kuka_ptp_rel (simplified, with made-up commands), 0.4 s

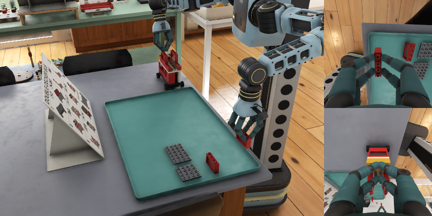R joints 60 45 -58 106 -93 91 43, 442 -116 908, -8 33 -94, -97 -22 1, 0, tips 19 -3 131, 19 7 131, -19 7 131, -19 -4 131. L joints 74 120 -89 109 -87 74 3, 248 573 872, 1 0 -100, 97 24 1, 9, tips 18 12 129, 19 -13 130, -19 -12 131, -19 13 130. Torso joints 653. Base. Camera 574 1417 1510, -6 -85 -52, -100 9 -3

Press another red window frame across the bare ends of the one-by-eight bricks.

L: PTP_REL {A1 -0.02, A2 -1.56, A3 4.15, A4 11.05, A5 -0.45, A6 3.16, A7 0.08}
L: GRIP(0.0)
